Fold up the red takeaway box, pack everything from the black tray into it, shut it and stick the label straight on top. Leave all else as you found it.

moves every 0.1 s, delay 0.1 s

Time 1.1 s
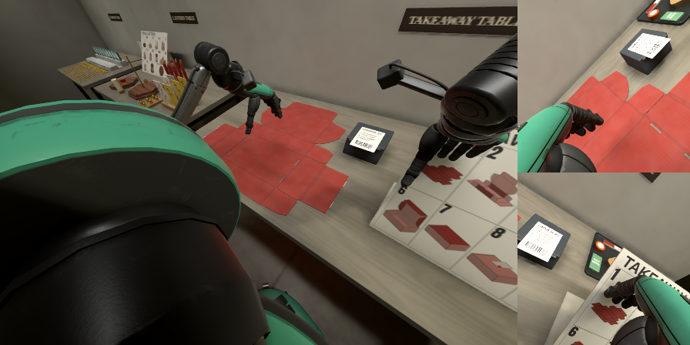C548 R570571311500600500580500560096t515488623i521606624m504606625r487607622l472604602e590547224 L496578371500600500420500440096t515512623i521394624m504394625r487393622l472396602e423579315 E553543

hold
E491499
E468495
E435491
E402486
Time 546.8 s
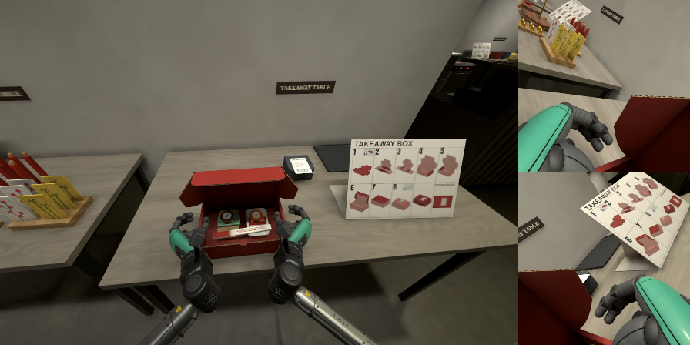C539 R521613340467533588594500535032t515523624i524571626m507571625r490540566l478539559e579606236 L456613334516533593599500483033t515477624i524429625m506429625r490459566l478461559e417605221 E495535

B467500501
B480500501
hold
hold
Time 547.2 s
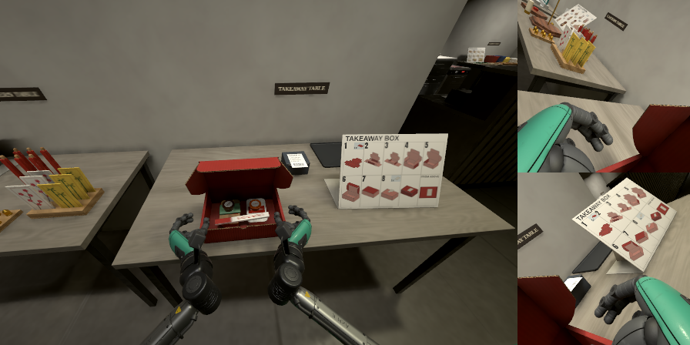C538 R520612341467532589594500535032t515523624i524571626m507571625r490540566l478539559e578606240 L455612335516532593599501483033t515477624i524429625m506429625r490460566l478461559e417606225 E495535

hold
hold
hold
hold
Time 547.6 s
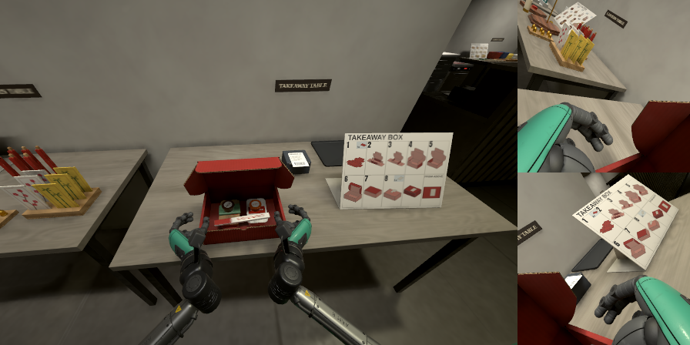C539 R520612341467533589594500535032t515523624i524571626m507571625r490540566l478539559e578606239 L455612335516532593599500483033t515477624i524429625m506429625r490460566l478461560e417605224 E495535

hold
hold
hold
R501499500 L499499500t500501500
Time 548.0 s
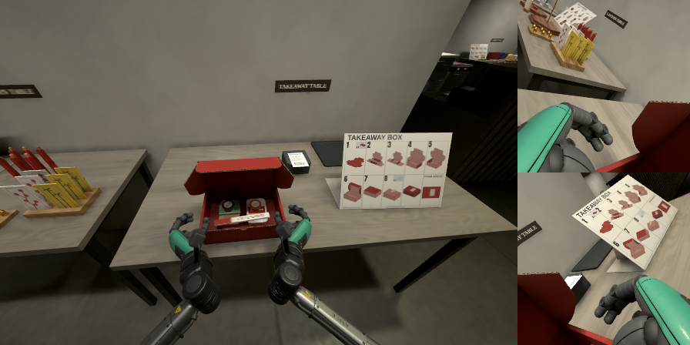C539 R521612340467533588594500535032t515523624i524571626m507571625r490540566l478539559e579606238 L455613334516533593599500483033t515477624i524429625m506429625r490460566l478461560e417605223 E495535

R503496503499499500500 L496497503499501500500t500500501
R507494509498499499500t500499500m500501500 L492495508
R510493516498498499500 L488492513498502501500
R511492520497498499500i500501500 L484491517496503501500t500501500i500499500
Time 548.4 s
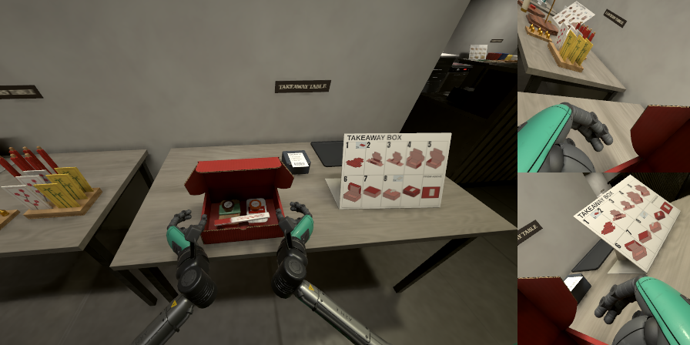C539 R523611343466535588593500536033t515523624i524571626m507571625r490540566l478539559e579605240 L453611337517534593598500482033t515477625i524429625m506429625r490460566l478461560e416605224 E495535

R512491519497498498500 L483491517496503501500m500499500
R511491517497498498500t500499500 L486490515497502501500
R510492516497498499500 L488492513497502500500
R509493514498498499500e507495511 L490493513498502500500e492495511
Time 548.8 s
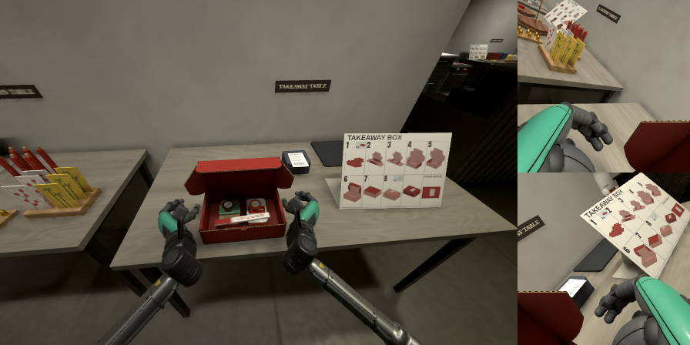C539 R528607352464540584592500539034t515522624i524571626m507571625r490540566l478539559e582604245 L446607345521539590597500477035t515478625i524429625m506428625r490460566l478461560e412603229 E495535

R507494514498498499500 L491493513498502501500
R506494515498499499500 L493493514498501501500
R503493515498499499500 L495493514498501500500
R500493515i500501500m500501500 L496493514498501500500i500499500
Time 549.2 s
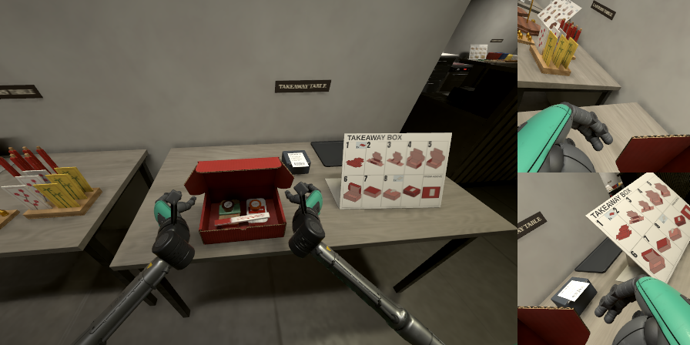C539 R530605358463542583591500541035t515522624i524572626m507572625r490540566l478539559e584602248 L443605350522542588597500476035t515478625i524429625m506428625r490460566l478461560e410602233 E495535

R497493515499499500500 L499494514
R495494515 L502494515499501500500
R492495514e492498515 L505494515
R490495512 L508495513
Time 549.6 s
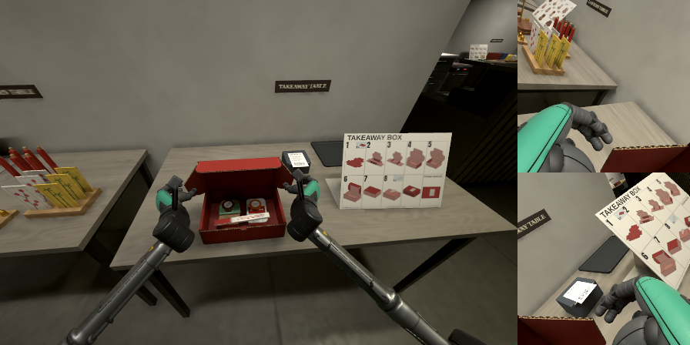C539 R528602365462543582591500542035t515522624i524572626m507572625r490540566l478539559e580602256 L444602358523543587597500474035t515478625i524428625m506428625r490460566l478461560e412602240 E495535

R492496509 L508497510
R494497505 L505497507
R497498502 L503498503
L501499501
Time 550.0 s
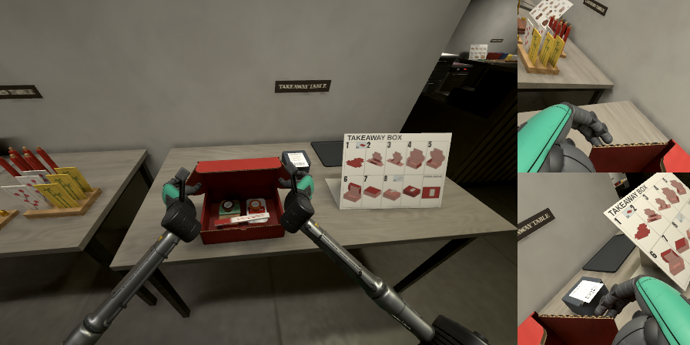C539 R525601368462543582591500542035t515522624i524572626m507572625r490540566l478539559e577602259 L446601361523544587597500474035t515478625i524428625m506428625r490460566l478461560e415602244 E495535

Le497499502
hold
hold
Rt500502500i500496500m500497500 Lt500496500i500503500m500502501
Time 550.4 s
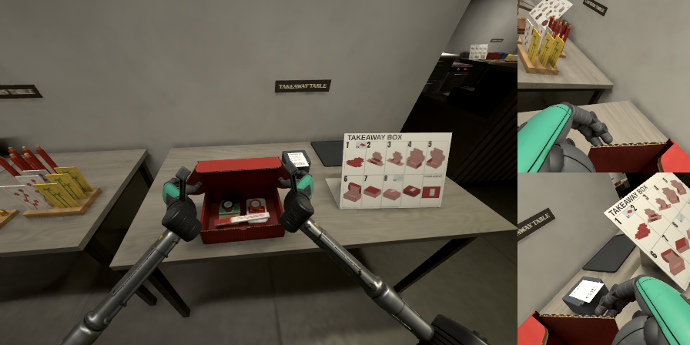C539 R525601368462543582591500542035t515522624i524572626m507572625r490540566l478539559e578602259 L446601361523544587597500474035t515478625i524428625m506428625r490460566l478461560e414602244 E495535

Rt500504500i500494500m500495500 Lt500494500i500505500m500504501
Ri500494500 Lt500494500i500505500m500505500
Rt500503500i500494500m500495500 Lt500494500i500505500m500506500
Rt500503500i500494500m500495500 Lt500495500i500505500m500506500
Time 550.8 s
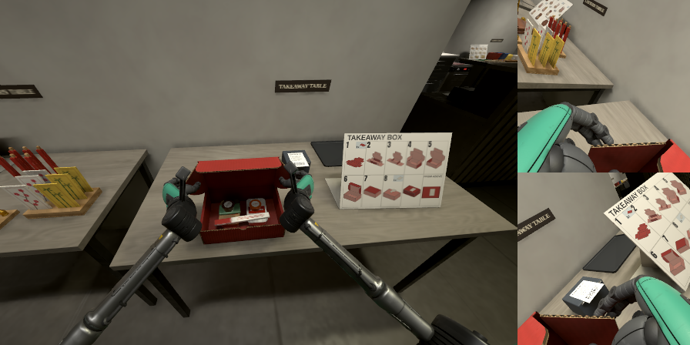C539 R525601368462543582591500542026t515526624i524566626m507567625r490540566l478539559e577602259 L446601361523543587597500474024t515472625i524433625m506433625r490460566l478461560e414602244 E495535

R500500500t500503500i500494500m500495500 Lt500495500i500505500m500505500
Rt500503500i500494500m500495500 Lt500495500i500505500m500506500
Rt500503500i500494500m500495500 Lt500495500i500505500m500506500
Rt500504500i500494499m500495500 Lt500495500i500505500m500506500
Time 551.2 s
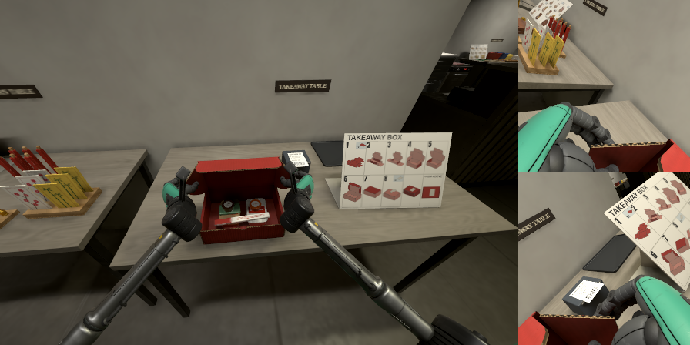C539 R525601368462543582591500542016t515529624i524558626m507561625r490540566l478539559e577602259 L446601361523543587597500474011t515466625i524439626m506441626r490460566l478461560e414602244 E495535

Ri500494499m500495500 Lt500495500i500506500m500506500
Rt500504500i500494500m500495500 Lt500494500i500506500m500506500
Rt500504500m500495500 Lt500499499i500506499m500501499
Rt499504500m500497500 Lt500496499i500502500m500503499
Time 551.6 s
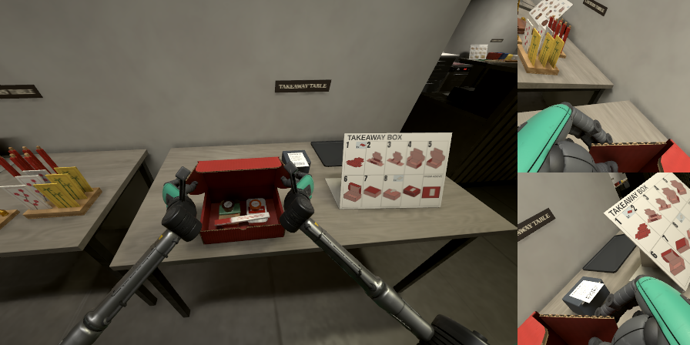C539 R525601368462543582591500542005t516533624i524552626m507555626r490540566l478539559e578602259 L446601361523543587597500474002t515463625i524446626m507444627r490460566l478461560e414602244 E495535

Rt499504500m500500499 Lt501483494i498506497m499509495r500500498l501500499
Rt500504500 Lt503471487i497511495m498516492r500500497l501500497
Rt501506498i499496498m499496498 Lt505464480i496515492m498520488
Rt502518493i497489496m499488495r500500497l501500498 Lt506465481r500500497
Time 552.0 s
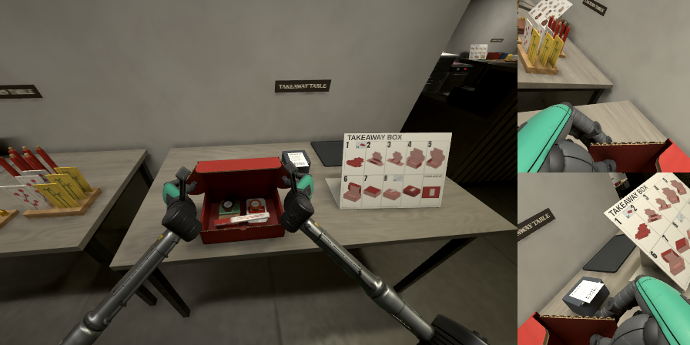C539 R525601368462543582591500542002t515536624i524551626m507556625r490540566l478539559e577602259 L446601361524543587597500474000t514460624i523450624m503445626r490460564l479460558e414602244 E495535

Rt504529485i495484492m498482491 Lm502520488r500500497l500500498
Rt505533483i495483492m498482490r500500497l501501497 Ll500500498
R499499500499500499500r500500497 L499500500r500500497l500500498
R499498501r500500497l501500498 L500499501499499500500r500500497l500499498
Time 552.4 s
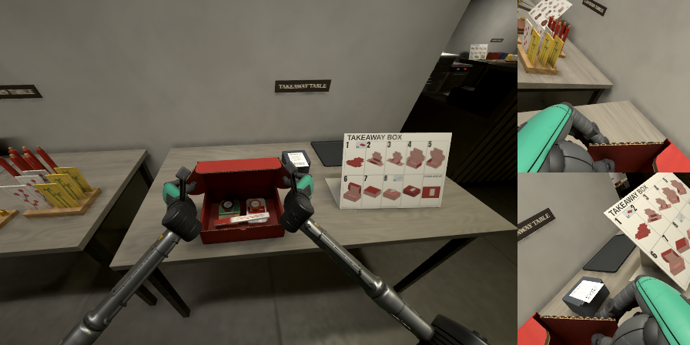C539 R525601368462544582591500542000t514538623i523548625m507553625r490540563l479540557e577602259 L446601361524543587597500474000t513459624i520449624m505445626r490460561l479460555e414602244 E495535

R498497503499501500500r500500497l500500498 L501498503
R497496503r500500497l500500498 L502497504499499500500r500499498l500499498
R496497502499501500500 L503497503499498500500
R495498501499502499500r500501497l500501498 L504498502499498500500
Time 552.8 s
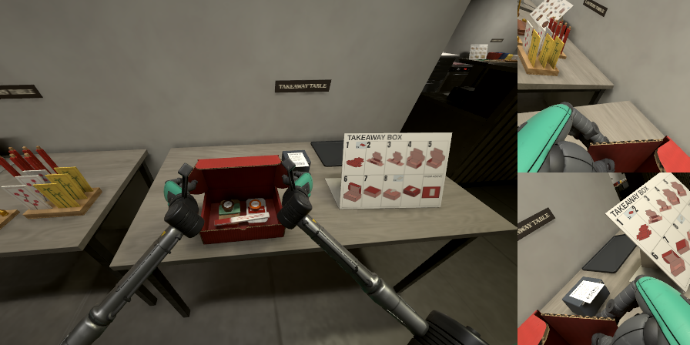C539 R525600369463545581591500541000t514538623i523548625m506552625r490540560l479540554e576602260 L447600362522545587597500475000t513459624i520449624m505445626r490460558l479459553e416602246 E495535

R494498500500502500500 L505498501500498500500r499499499l500499498
R494498500500502500500i495482491m498484491l500501498 L506498501500498500500
R494498500500502500500 L507499501500498500500
R494498499500502500500m498485492r500501499l500501499 L507499500500498500500i500516493m500518490r500499499
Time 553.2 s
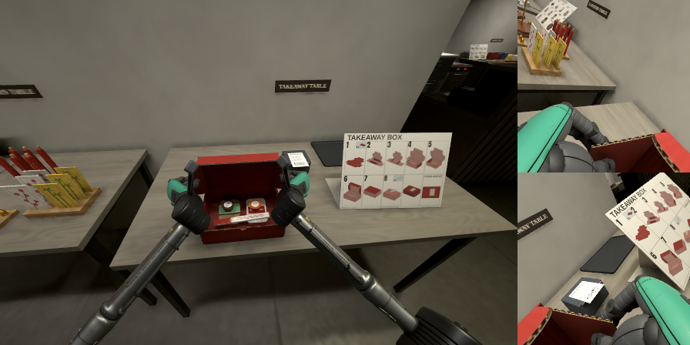C539 R522599369466546582592500538000t515538623i524549625m507550624r490541557l479541552e572602262 L450599363519545587598501479000t514459624i520448624m505447625r490459557l478458551e420602248 E495535

R494499498500502500500 L506499500500498500500
R493499499 L506499501
R492499499500501500500m498487493r499501499 L506500501501499499500t505466482i503517491m500515491r500499499
R492499499 L506500500
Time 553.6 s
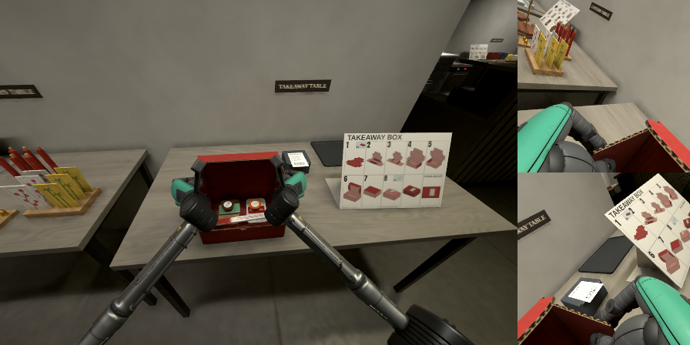C539 R520599369468546583593500536000t516537624i524549625m507549624r490542556l478542551e569602263 L452599363517545588598501481000t514460624i517448624m505448624r490458556l478458551e422603249 E495535

R492499498 L506500500500499500500
R492499498t504534483m499489494r500501500 L507499500
R492499498501500501500 L508499500t502466482i499517492m499515492
R492499498 L508499500
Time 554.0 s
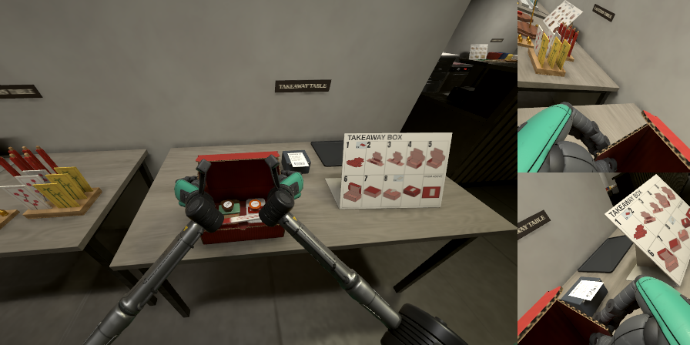C539 R518599368470546584594500534000t516537624i524551626m505549624r490543556l478542551e566603263 L454599363514545588599501483000t516460624i521447624m506448624r490457556l478458551e425603250 E495535

R492499499500499500500t503534482i493479489m500490494 L507499500500501499500
R493499499 L507498500t499466482i496515494m500514492
Rt502533483i494479490
hold
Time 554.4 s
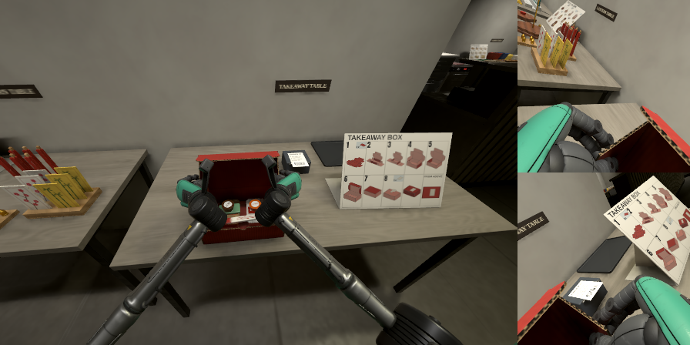C539 R517599368471546584595500533000t517538624i524552626m505549624r490543556l478542551e565603263 L454599363513546588599500485000t518459624i525446625m504448625r490457556l478458551e426603251 E495535

L506498500i495516492
Rt501533483i494476488
R495500498 Lt498467482i495518491
R495501497 L505499499
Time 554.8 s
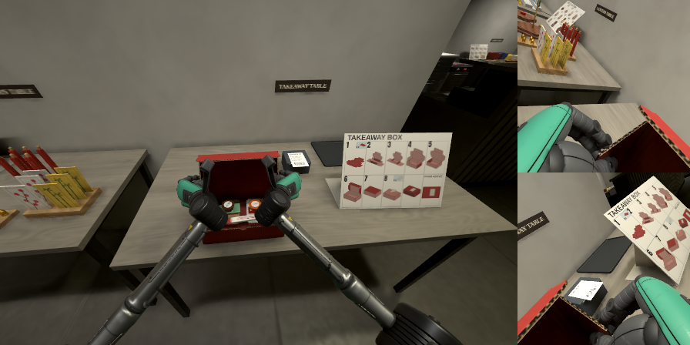C539 R517599368471546584595499533000t517538624i523552626m505550624r490543556l478542551e565603263 L455599363513546588599501485000t517459624i524446625m504448625r490457556l478458551e426603251 E495535

R495503496501498501500 L504501497502502499500
R495504494t501532483i494478489e506500496 L505503495t497467482i494516493
R496506493501497501500 L506504494502503500500
R496507492501497501500 L506504494503503500500
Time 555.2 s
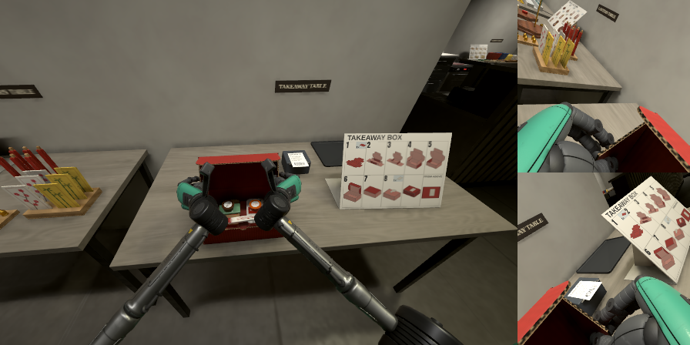C539 R517600367471544585595499532000t517538624i524552626m505550624r490543556l478542551e566603262 L455601361513544589599500485000t518459624i524445625m504448625r490457556l478458551e426604249 E495535

R496507492501497501500 L505506494t496468483i495520491e494501494
R496508493501497501500 L505507494502502499500
R496508493501497501500t500532483m500490495 L505507494
R496509493 L505508494501503499500i494517492
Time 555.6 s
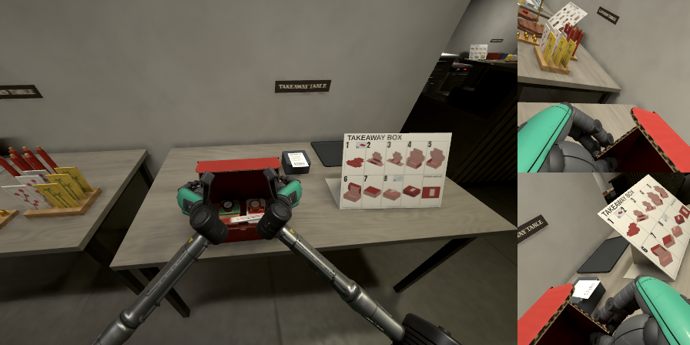C539 R518602364470541586595500533000t517538624i525552626m504550624r490543556l478542551e568604260 L455603359513541590599501485000t517459624i526446625m504448625r490457556l478458551e424604247 E495535

R496509493500498501500 L506508495501503499500
R496510493501498501500t499532483i492477489m503489494 L505509495501502500500i496520490
R496510494 L503509495501502500500t497469483i501523489
R496510495500497500500 L502510495501502499500
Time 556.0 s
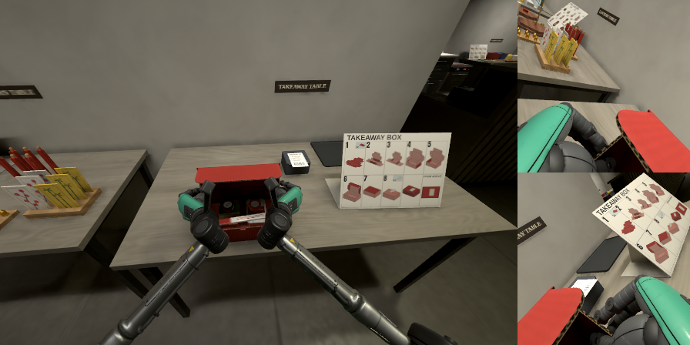C539 R517605362470538587595500532000t516538624i525552626m504549625r490543556l478542551e569605257 L456605357513538591599501485000t516458624i518445625m504447625r490457556l478458551e423605244 E495535

R495510496500497500500i492477488m500491494 L503509495t496469483i499522489
R495511495500497500500 L504509495501502499500i497518492
R496511495500498501500 L504509496501502499500
R496511496500498501500t498532483i492476488m502489494 L503510496501502499500t494469483i497521490
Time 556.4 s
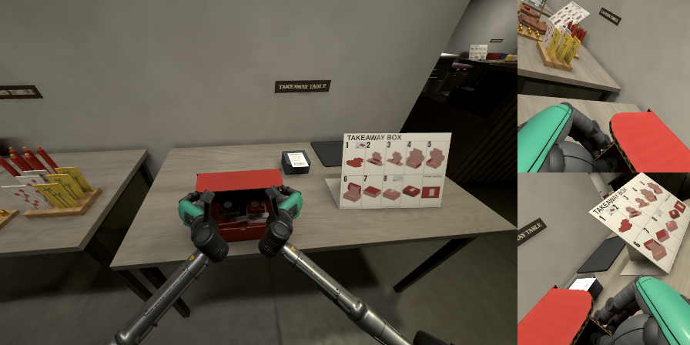C539 R518608359470535589595500533000t516538624i525552626m503549624r490543556l478542551e570606254 L456608354514536592599501485000t517459624i520445625m504447625r490457556l478458551e423606241 E495535

R495512496500497500500 L503510496502502499500
R495512496500497500500m503488493 L503511496
R496512497500498500500 L504510497501502499500t493469483i496518492m501514492
R497511497500498501500 L503509497501502499500
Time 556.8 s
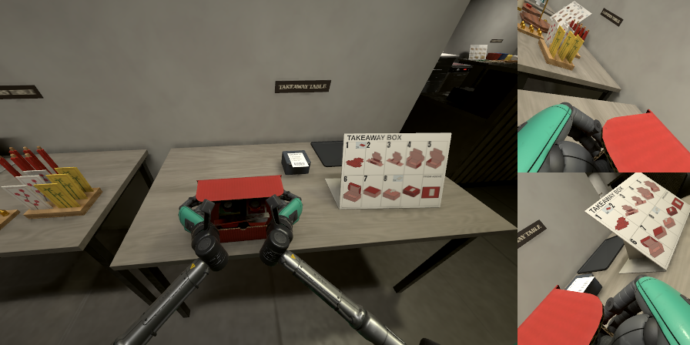C539 R518611358469532590595499533000t516538624i525552626m503549625r490543556l478542551e571606252 L456612352514532594599500485000t517459624i525446625m504448625r490457556l478458551e422606238 E495535

R498510498i492475487m502489493e506499499 L502508498501503500500
R499507499499497500500m501490494 L500506499t492468483m502515492
R500505500 L498503500
R500504500t499532483m503487492 L498502500i495520491m502515492e494498501
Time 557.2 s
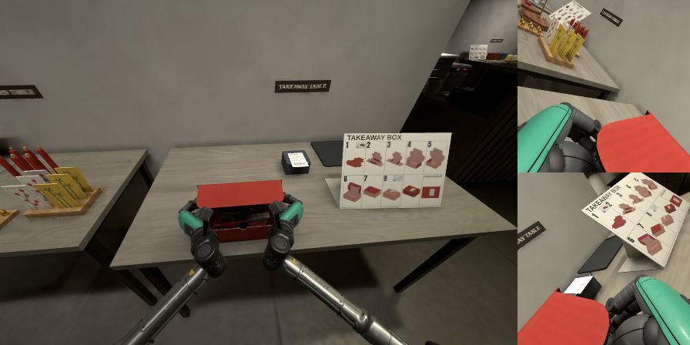C539 R519613357468530590594500533000t515538624i524551626m502549625r490543556l478542551e573606251 L455613351515531594599501484000t517460624i524446625m507447626r490457556l478458551e421606237 E495535

R500504500i492474486 L499501501t492468482i495518491m498512493
hold
Rm501490494 Li497519490m500514492
Rm500491495 Lm502515491
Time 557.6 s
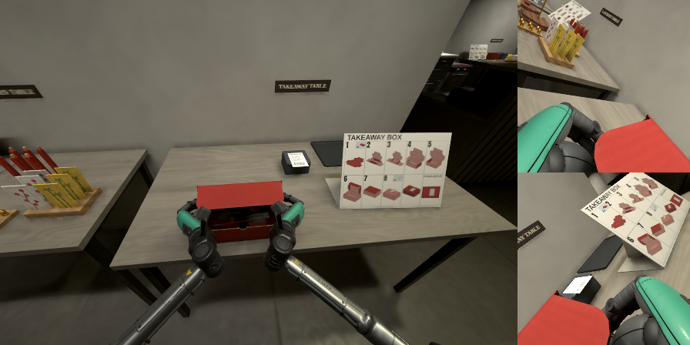C539 R519613357468530590594500534000t514537624i524550626m506550625r490543556l478542551e574606251 L454613351516531594599501483000t514460624i522447625m504448625r490457556l478458551e420605237 E495535

Rm500493496
Rm498495498 Lm499513493
R498503501m499493496 L500502501
R499503501m499494497 L498502500
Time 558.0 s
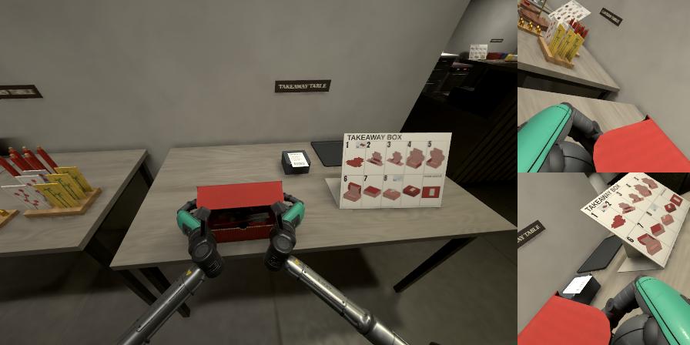C539 R519613357468530590594500534000t514537624i524550626m506550625r490543556l478542551e574606251 L454613351516531594599501483000t514460624i521447624m503448625r490457556l478458551e420605237 E495535

R500503501m499492496 L498501500m502515491
R500503501 L498501500t498475488i498515493m503513493
R501503501 L498500500t498491497i500505498m501504498
L499499500t500499500i501499500m496500500
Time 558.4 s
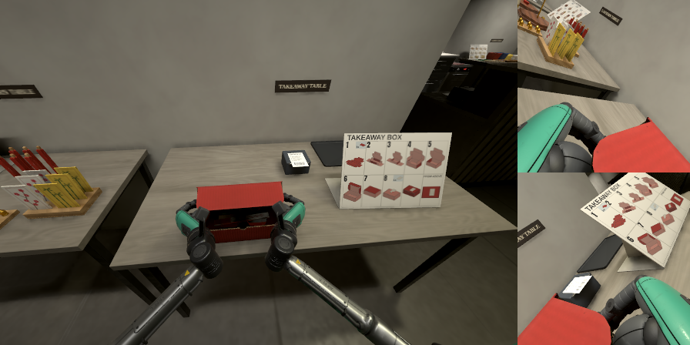C539 R520613357467530589594501534000t513537624i524549625m505549625r490543556l478542551e575605250 L454613351516531594598501483000t513461624i519448624m507448625r490457556l478458551e419605236 E495535

L500500499t500500499i502498500m496499500
L500500498t500500499i501498500m498498500
Lt500501499i500497500m499497500
Lt501505500i501494501m499493500r500501502l500501501
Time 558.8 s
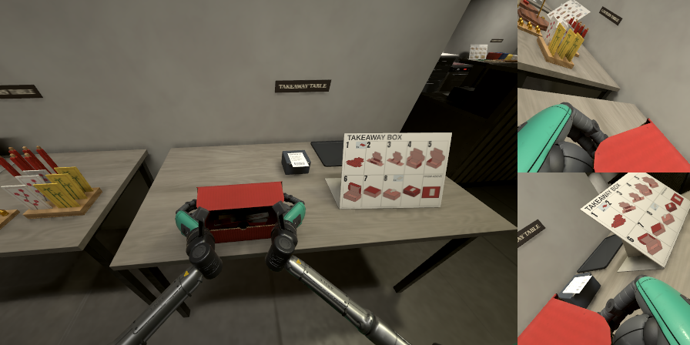C539 R520613357467530589594501534000t513537624i524549625m505549625r490543556l478542551e575605250 L454613350516531594598501482003t513464624i521445624m502446625r490457556l478458551e419605236 E495535

Lt501511500i501489501m501489500r500501504l500501503
Lt502510500i502491501m501490500l501502506
Lt501505500m503494500r500501506l500501504
Rt502534483 Lt501499500i501499500m503499500
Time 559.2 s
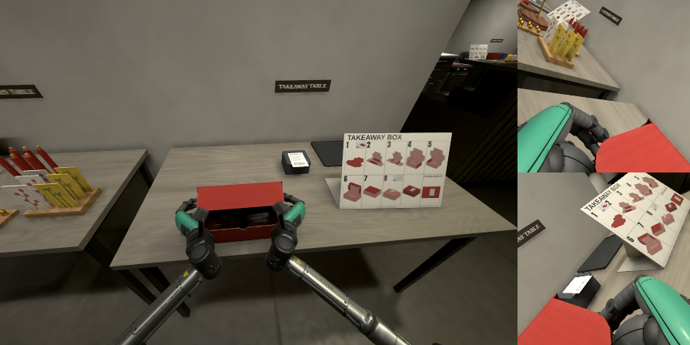C539 R520613357467530589594501534000t513537624i524549625m505549625r490543556l478542551e575605250 L454613350517531594598501482023t515473624i523435625m503435625r490459560l478460555e419605236 E495535

L500500498t501500500i501499500m503499500r500500503l500500502
L499499495t500499500r500500502
L499499491t500502500i500498500m501498500r500500502
L499500488l500500502
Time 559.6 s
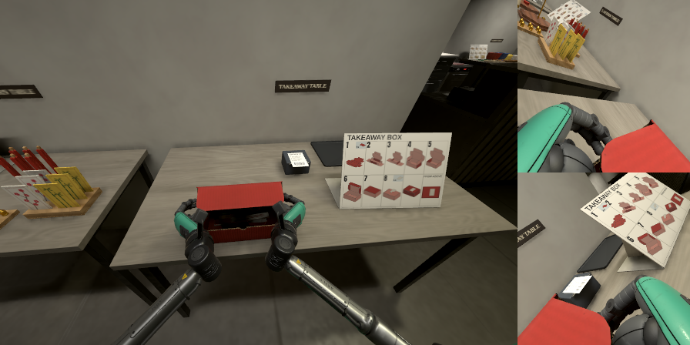C539 R520613357467530589594501534000t513537624i524549625m505549625r490543556l478542551e575605250 L454613348517531594598501482024t515472624i524434625m506434625r490459564l478460557e418605234 E495535

L493498483498502500500t500501500i500499500r500500502
L485495479496506501500r500501501l501501502e470487481
L479493482493511502500t500497500i500502500m500502500
L474491489491513503500t500488498i500504499m500504499r500500498l501500499
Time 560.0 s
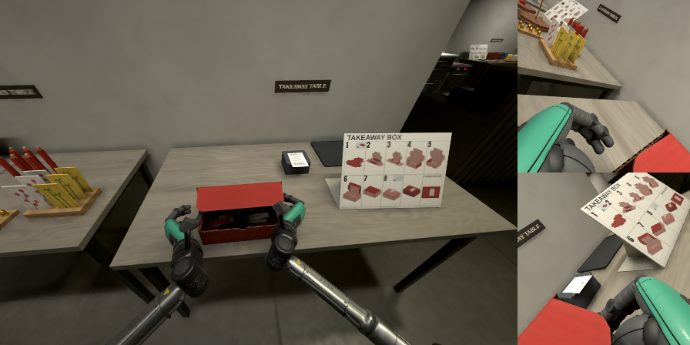C539 R520613357467530589594501535000t513536624i523548625m505549624r490543556l478542551e574605250 L450612341522536591597501476032t515480625i524433625m507433625r490460566l479461559e411603229 E495535

L474489497491514505500t502474494i499508498m499507497r500500497l500500497
Rt503537482m500496498 L476488503492515506500t503459489i498511496m499511495r500500497l501500497
R510504502t507539481i496487493m499490492 L477488508493515507500t502456488r500500497l501500497
Rt506538482 L483490510492516507500t502465486i499510497m500509497r500500497
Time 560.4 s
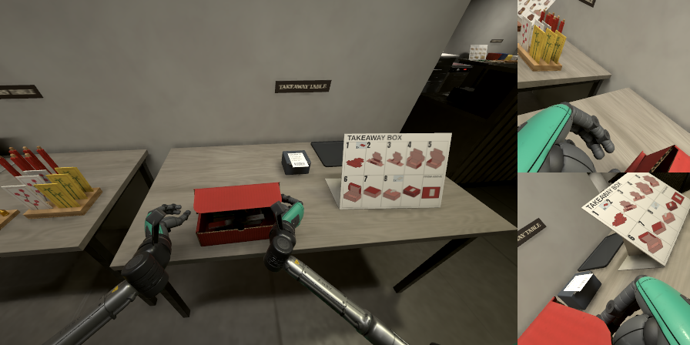C539 R520613357467531589594501535000t513534624i523546624m506546623r490543556l478542551e575605250 L440608340539550577588504453000t517454618i522444622m506444621r490460563l479461556e390587226 E495535

Rt506536483i495484492 L489491512492516507500t501492497i500504499m500503500r500500497l500500498e472465512
L491492514493516507500t498517507i502494503m501493505r500500504l499500504
L493492515494515507500t498516506i501494502m500493504
L494492515494515507500t499507504i500498501m500498502r500499503l500500503
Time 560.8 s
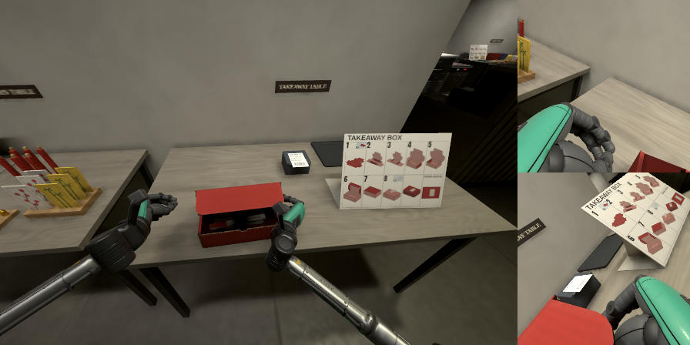C539 R520613357467531589594501535000t514534624i523546624m506546623r490543556l478542551e575605250 L437605345549562561574507433007t515462622i524439625m506441624r490460564l478461558e381574231 E495535

L495492515493515508500t500505502i500499501m500498501r500500502l500500501
L495492517494515508500t500496500i500502500m500502500r499500500
L496493518494515508500t500502501i500500501m500500501r500500501
R502502500499500499500 L497494519494515508500t500497500i500501500m500501500
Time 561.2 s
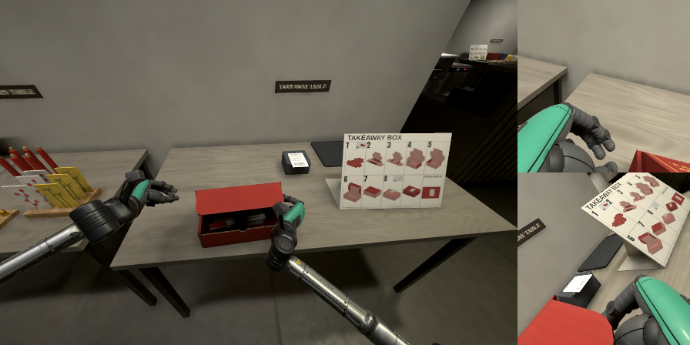C539 R520613357467531589594501535000t514534624i523546624m506546623r490543556l478542551e575605250 L435603351553572545559508419008t515463624i524439625m506441625r490460565l478461559e378568237 E495535

L500494518495515508500t501491497i499505498m500504498r500499498l501500499
L502495517496515508500t499500500i500501500m500501500r500500501l501500501
L504495517497516509500t500495498i500503499m500503499r500500499l501500500
L504496517497516509500t499505502i501499501m500500501r500500501l500500501
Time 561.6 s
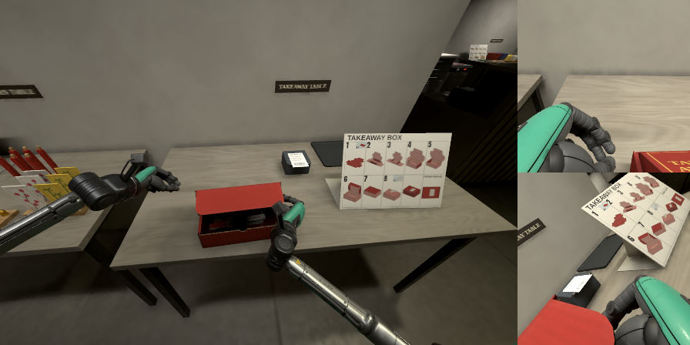C539 R520613357467531589594500535000t514534624i523546624m506546623r490543556l478542551e575605250 L435601359551582526535508407002t515460623i523441625m506443624r490460566l479461559e379564248 E495535

L505496516497516508500t500502501
L507496515497516508500t501494498i499503499m500503499r500500499l500500499
L508497514498516508500t500500501i500501501m500501501r500500501l500500501
L508497514498516508500t500498501i500503501m500503501l500500501
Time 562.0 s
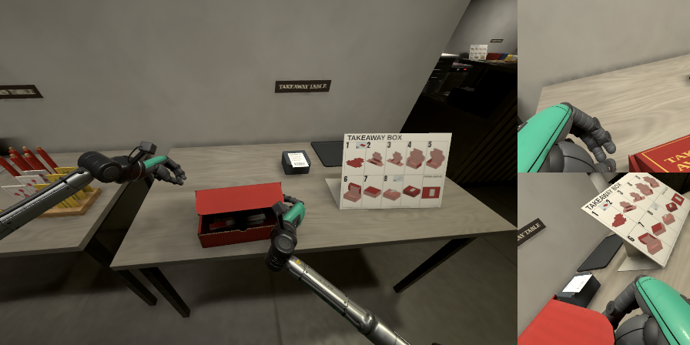C539 R520613357467531589594500535000t514534624i523546624m506546623r490543556l478542551e575605250 L438600365545589510510506401000t516457623i523443625m506445624r490460565l479461559e384564258 E495535

L510497513499516508500i501502501m500503501r500500501l500500501
L512497512500516508500t500498501i500506500m500505500
L513498511500516507500t500495499i499504499m500503499l500500499
L514499510500517507500t502483494i498509497m500507496r500500497l500500498
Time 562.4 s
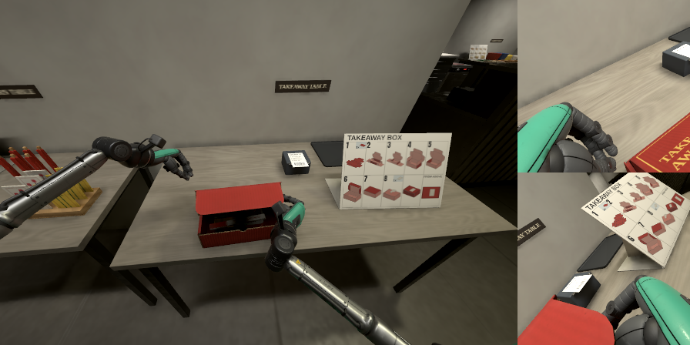C539 R520613357467531589594500535000t514534624i523546624m506546623r490543556l478542551e575605250 L442599370536593499485505401000t515458625i524447626m506448626r490460566l479461560e390564268 E495535

L515500509501517507500t503471486i497514493m499514492l501500497
L517500508501516507500t505465480i496517491m498517490r500500497
Rt504536483 L519500507502516506500i495517492r500500497l501499497
L520501506502517506500t504471483i494516493m499513492r500500497e515495517
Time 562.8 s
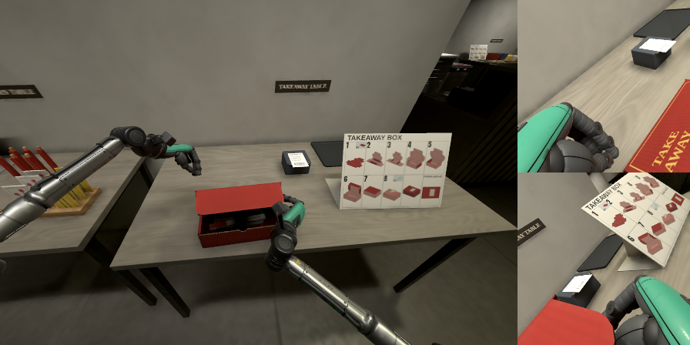C539 R520613357467531589594500535000t514534624i523546624m506546623r490543556l478542551e575605250 L449599373526596493460504408000t516450622i525449625m506453623r490460563l479461557e398563276 E495535

L520502505502517506500r500500497l500500498
L521502504503517505500t503476486i494514493m499510494r500500497l500500498
L522502503503517505500t501481490i494509495m499508495l500500498
L521503503503517505500t502480489i494510495r500499498l500499498
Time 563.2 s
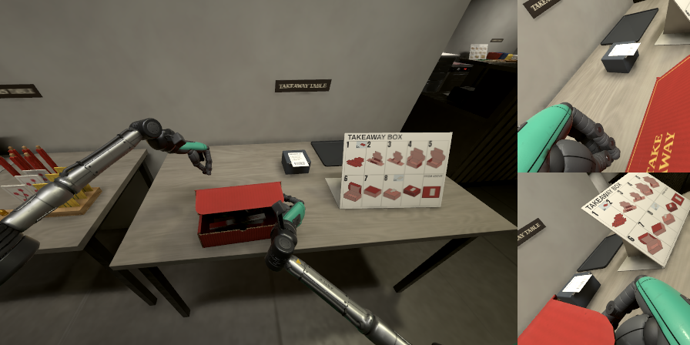C539 R520613357467531589594500535000t514534624i523546624m506546623r490543556l478542551e575605250 L458600374515598491437502422000t515449622i525450625m505453623r490460559l479460554e405561283 E495535

L521503503503517504500t504473483i495515492m500512492
L521505501504516504500t505473484i495516492m501511493r499499498l500499499
L521505500504516505500i496517492l500499499
L521505500504517504500m500512493r500499498l500499499
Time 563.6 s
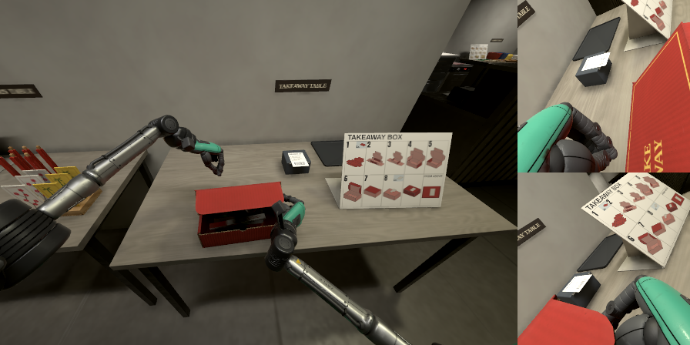C539 R520613357467531589594500535000t514534624i523546624m506546623r490543556l478542551e575605250 L465602375508599493422502438000t516447621i524450625m505454622r490459558l478459552e412561287 E495535

L522506499504517504500t503476485i494514493m499511493r500499499l500499499
L522508498504517503500t503479487i494512494m499510494r500498499
L518507498504514502500t503479488m499509495r500499500
L513505499503510502500t503477487i495515493m499509495
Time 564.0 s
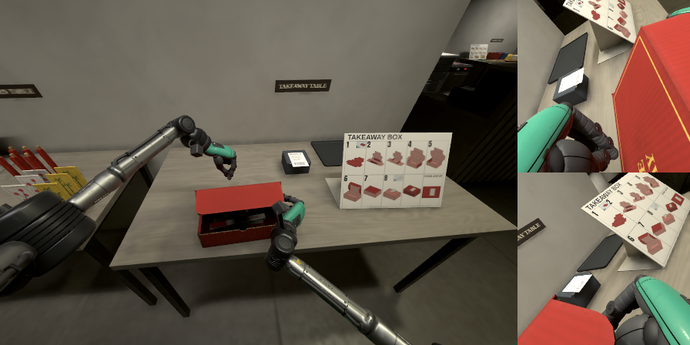C539 R520613357467531589594500535000t514534624i523546624m506546623r490543556l478542551e575605250 L474604375501600498408500460000t515446621i522449625m505457620r490457556l478458551e420560291 E495535

L507503499502506502500t506476485i498517492m499506497
L503501500t505478487i497515493m499505498
L500500500500501500500t502486492i496509496m500503499
L500500500t502487493i496508496m500502499l501501501
